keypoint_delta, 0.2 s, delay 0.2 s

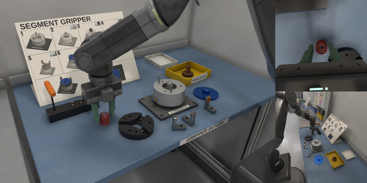R -101 429 571, 0 100 0, 84 0 54, 41. Base. Camera 459, 1 51 86, 100 -1 0

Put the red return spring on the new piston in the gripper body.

R500500500533500521466500478 B500500500
